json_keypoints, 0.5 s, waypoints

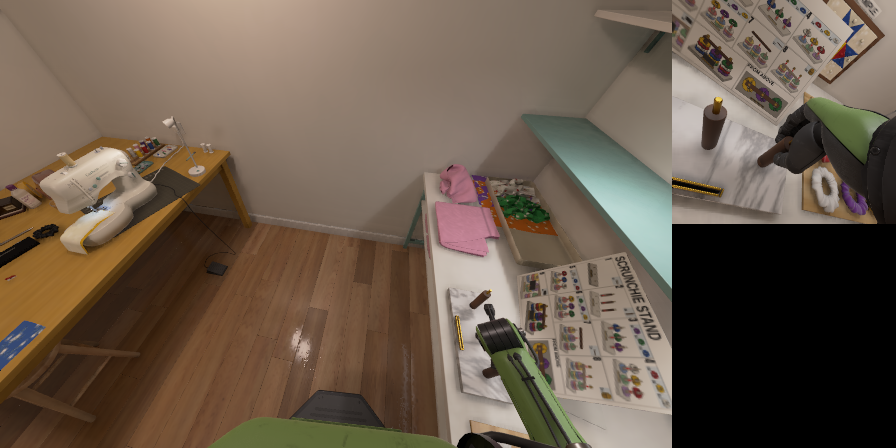R 284 -433 866, 0 1 -100, -29 -96 -1, 15, tips 15 31 124, 24 60 125, 6 62 124, -11 43 56. Base. Head 5 48. Camera 130 7 1582, 67 6 -74, 9 -100 0
{"arm": {"points": [283.8, -433.6, 986.3, 289.0, -416.0, 866.5, 278.8, -449.4, 866.2], "thumb": [14.9, 31.4, 123.9], "index": [24.4, 60.4, 124.6], "middle": [6.4, 62.2, 124.3], "ring": [-10.8, 42.9, 55.7]}, "base": [0.0, 0.0, 0.000], "head": [0.086, 0.837]}

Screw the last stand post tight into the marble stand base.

{"arm": {"points": [282.5, -431.9, 987.2, 286.9, -422.4, 867.2, 278.5, -442.1, 867.3], "thumb": [14.7, 35.7, 122.8], "index": [24.0, 58.9, 124.2], "middle": [6.5, 61.2, 123.9], "ring": [-10.8, 42.9, 55.6]}, "head": [0.087, 0.840]}
